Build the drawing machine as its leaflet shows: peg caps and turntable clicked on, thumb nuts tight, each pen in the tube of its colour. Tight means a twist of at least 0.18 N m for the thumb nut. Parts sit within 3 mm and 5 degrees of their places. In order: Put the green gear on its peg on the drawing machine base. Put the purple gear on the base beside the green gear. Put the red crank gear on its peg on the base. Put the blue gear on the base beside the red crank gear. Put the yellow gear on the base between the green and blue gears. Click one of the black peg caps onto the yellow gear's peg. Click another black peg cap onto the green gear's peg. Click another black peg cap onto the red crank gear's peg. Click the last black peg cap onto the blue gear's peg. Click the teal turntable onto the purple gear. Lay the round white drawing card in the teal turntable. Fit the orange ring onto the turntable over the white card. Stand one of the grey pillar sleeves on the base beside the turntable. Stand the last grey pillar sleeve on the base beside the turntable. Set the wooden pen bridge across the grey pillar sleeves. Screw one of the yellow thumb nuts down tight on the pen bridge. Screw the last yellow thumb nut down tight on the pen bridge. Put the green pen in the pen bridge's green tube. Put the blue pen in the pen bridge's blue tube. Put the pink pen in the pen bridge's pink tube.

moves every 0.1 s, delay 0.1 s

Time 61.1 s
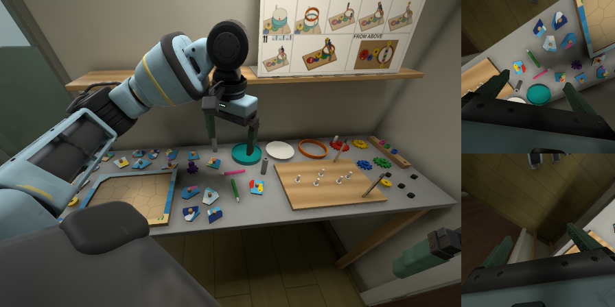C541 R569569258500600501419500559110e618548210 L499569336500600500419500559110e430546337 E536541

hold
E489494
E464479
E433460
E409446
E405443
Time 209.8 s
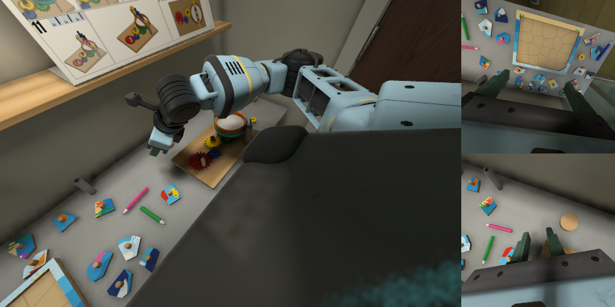C552 R439595328443581510503490599033e539555356 L391564233500600500442500419110e391542164 E445552

R452509480496497504500
R452511482495499504500e460509488
R453510483495499504500
R453508483495498505500
R453504481496496507500
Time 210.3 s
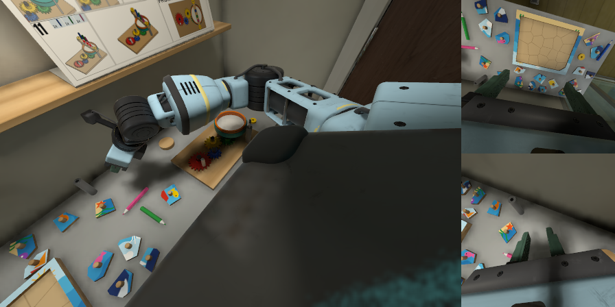C552 R412601318436577500498499600033e517561349 L391565233500600499442500419110e391543164 E445552

R454499481497494510500
R459494482498493512500
R466491485499493512500
R476491489500494510500
R484493492500495507500
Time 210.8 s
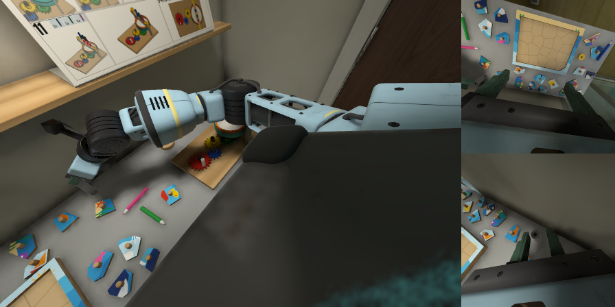C552 R391597308423563489485500599033e506565342 L391565233500600500442500419110e391543164 E445552

R492496496
hold
R500499501500500501500
hold
hold
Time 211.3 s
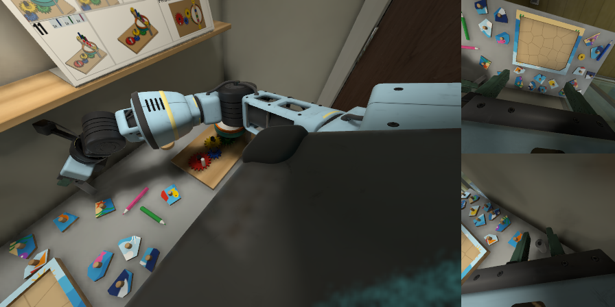C552 R390597308422561487484499599033e505565342 L391565233500600500442500419110e391543164 E445552

R501507499
R502513498499500500500
R502517498
R501516499
R500515499
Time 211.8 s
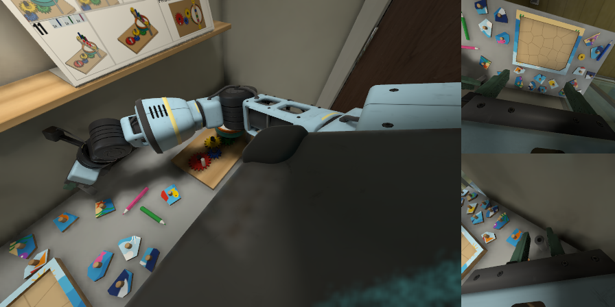C552 R391603307422561487484500599033e506569341 L391565233500600500442500419110e391543164 E445552

R500511500
R500507500
hold
hold
hold
R500500500500500500467
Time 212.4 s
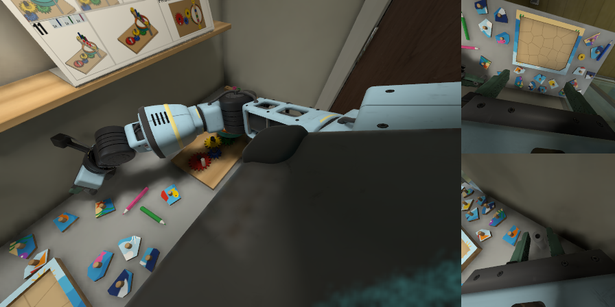C552 R391606307422561487484500599033e506570340 L391565233500600500442500419110e391543164 E445552

hold
hold
hold
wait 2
R500496500
R502491501
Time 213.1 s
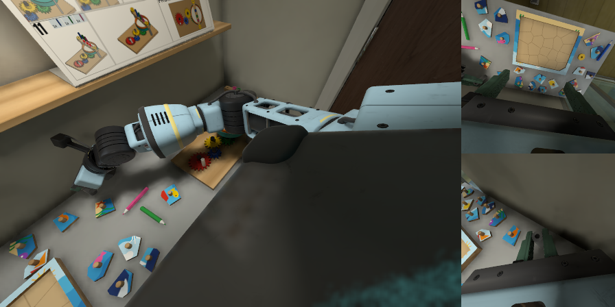C552 R391606307422561487484500599018e506570340 L391565233500600500442500419110e391543164 E445552

R509486505500502500500
R518483511500504500500
R530484519500506500500
R540486525500508500500
R545489528500508499500
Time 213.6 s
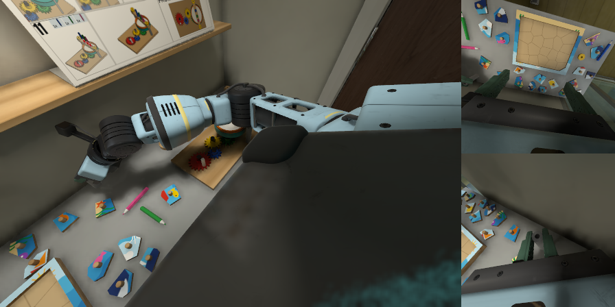C552 R403598314421561494492500600018e518567348 L391565233500600500442500419110e391543164 E445552

R546491528500508499500
R545491527500509500500
R545491527500509500500
R546490528500509500500
R546490528499509500500
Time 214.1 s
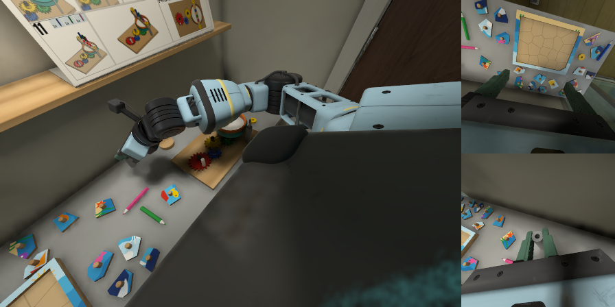C552 R426593328421561506507500600018e543563355 L391565233500600500442500419110e391543164 E445552

R546490528499509500500
R546490528500509499500
R546490528500509499500
R546490528500509500500
R546491528500509500500
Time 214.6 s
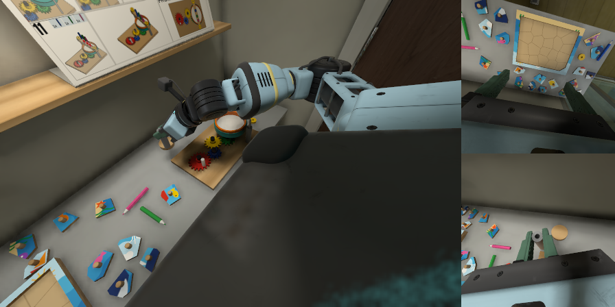C552 R451587343423561519524501597018e570554354 L391565233500600500442500419110e391543164 E445552

R545490527500508500500
R546490527500508500500
R546490527500509500500
R544490527500509499500
R540489527500508499500
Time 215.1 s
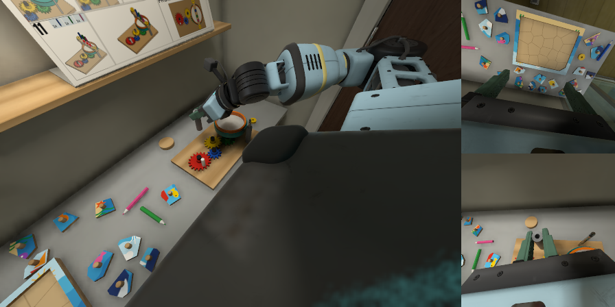C552 R476582357427561531540501592018e595540343 L391565233500600500442500419110e391543164 E445552

R528487529500508500500
R516485531500508500500
R501483533500508500500
R490482533500508500500
R486487527500506500500
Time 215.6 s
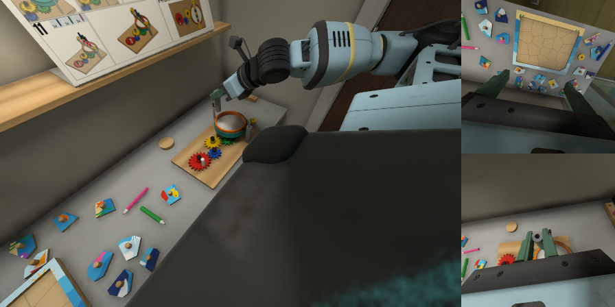C552 R485573375433561542554501584018e598537341 L391565233500600500442500419110e391543164 E445552

R488493520500505500500
R493497511
hold
hold
hold
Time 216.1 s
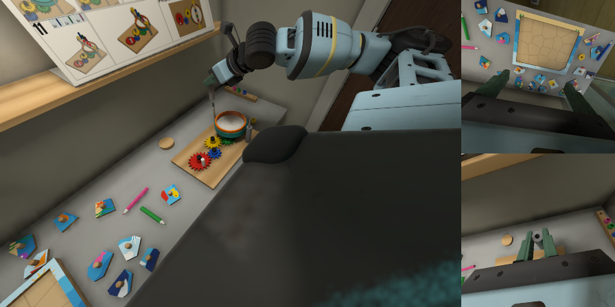C552 R482571381435561545558501582018e593540344 L391565233500600500442500419110e391543164 E445552

hold
R501502501
R502504501501500500500
R501505501
R500505500
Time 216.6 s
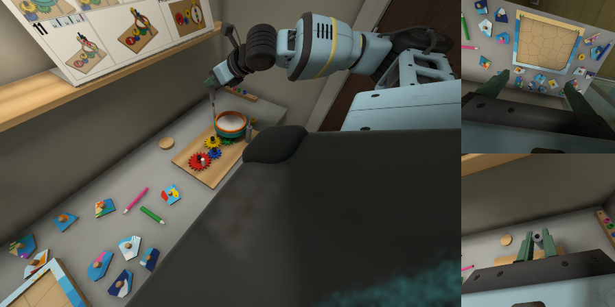C552 R482572381435561546558500582018e594540344 L391565233500600500442500419110e391543164 E445552

R500505500
R500505500
R500505500
R500505500
R500505500
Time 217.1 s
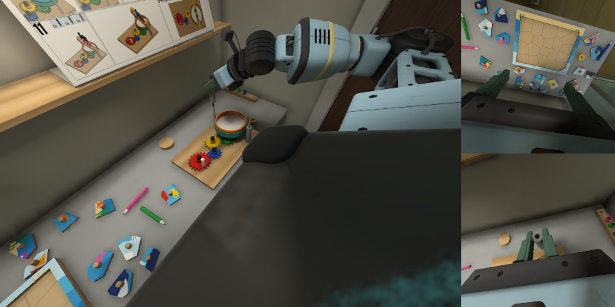C552 R482575381435561546558500582018e594540344 L391565233500600500442500419110e391543164 E445552

R500504500
R500504500
R500505500
R500506500
R500506500
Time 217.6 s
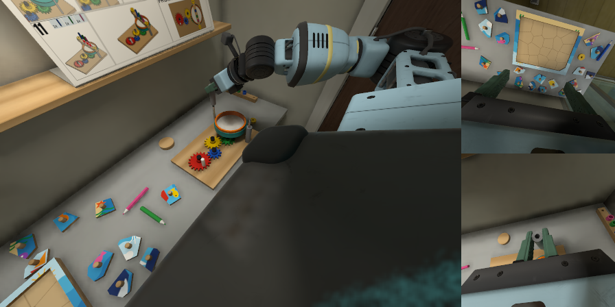C552 R482578381435561546558500582018e594540344 L391565233500600500442500419110e391543164 E445552

hold
hold
hold
R500509500
R500518500
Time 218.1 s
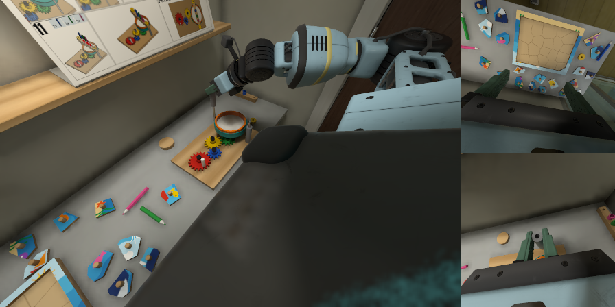C552 R482580381435561546558500582018e594541344 L391565233500600500442500419110e391543164 E445552

R500524500
R500526500
R500528500
R500527500
R500527500
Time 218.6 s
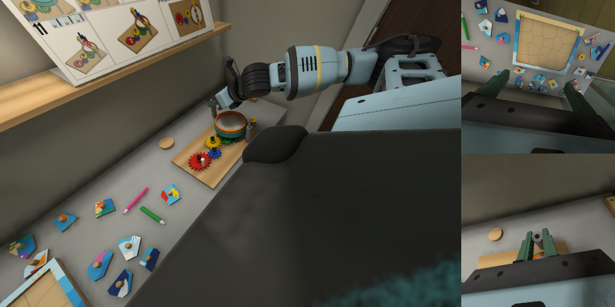C552 R482594381435561546558500582018e592543345 L391565233500600500442500419110e391543164 E445552

R500525500
R500519500
R500512500
R500506500
hold
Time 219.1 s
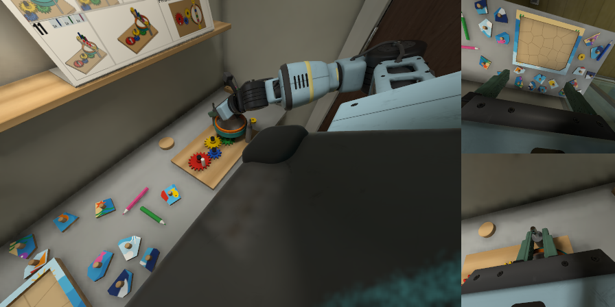C552 R482602381435561546558500582018e590546346 L391565233500600500442500419110e391543164 E445552

hold
R500501500500500499514
R500501500500500499510
hold
hold
hold
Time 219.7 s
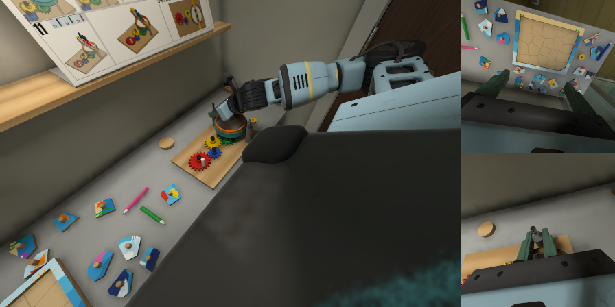C552 R482602381435561546558500582019e590546346 L391565233500600500442500419110e391543164 E445552

hold
hold
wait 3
R500493500500500500540
R500487500500500500540
R500484500500500500540
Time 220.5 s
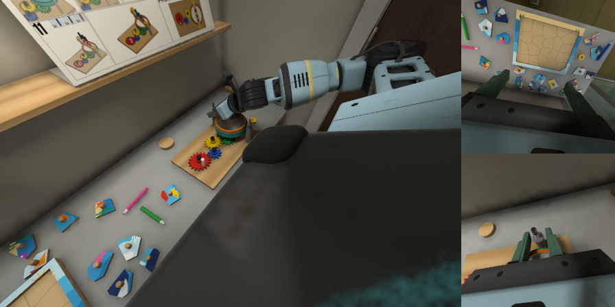C552 R482600381436561546558500582045e591545346 L391565233500600500442500419110e391543164 E445552

R501482501500501501540
R505476505500504501533
R510469510501508502500
R515466515502512503500
R517469519501514503500
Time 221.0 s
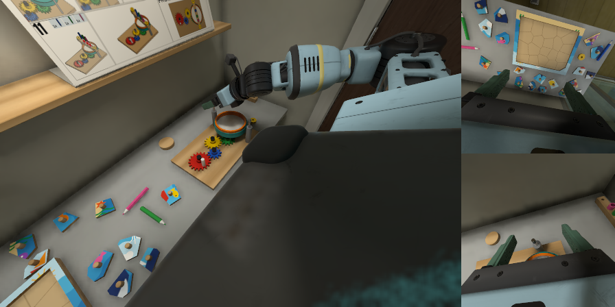C552 R486586385439559554567501575092e594540344 L391565233500600500442500419110e391543164 E445552

R517479522500515502500
R515490524498515501500
R513502524497513499500
R511510525497513498500
R509515524496512497500
